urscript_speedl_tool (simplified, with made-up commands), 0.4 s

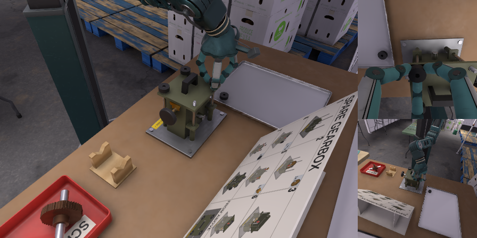R 103 409 565, 0 100 0, -92 0 -38, 24, tips 0 -21 151, 18 11 151, -17 10 151. Base. Camera 571, 1 70 71, 100 -1 0

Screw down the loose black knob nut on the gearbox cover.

speedl(in_tool([0.000, 0.000, 0.001, 0.01, 0.01, 1.29]), a=5)
rq_move(239)
set_thumb([0.000, 0.005, -0.002])
set_index([-0.008, -0.005, -0.008])
set_middle([0.007, -0.002, -0.007])
set_base([0.000, 0.000, 0.000])
